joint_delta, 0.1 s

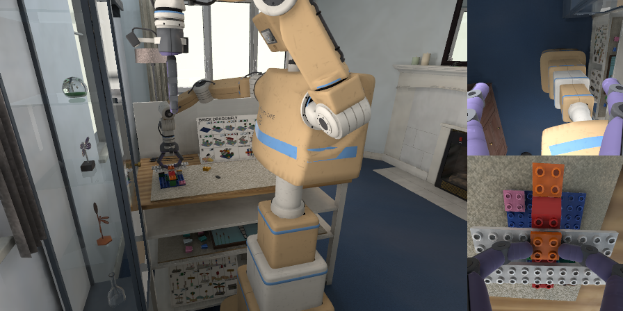R joints 85 48 -116 58 -62 11 100, 427 -502 96, 1 -2 -100, 100 8 1, 25, tips 0 -21 130, 0 21 130. L joints 154 -5 -144 64 -85 77 -141, 397 183 546, 4 0 -100, 0 -100 0, 126, tips 0 75 146, 0 -74 147. Torso joints 583. Base. Camera 406 802 641, -22 -91 -35, -97 24 -1

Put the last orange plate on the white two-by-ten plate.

R488494499489509503498485t500506498i500490496 L500497496498502504500500 B500500500
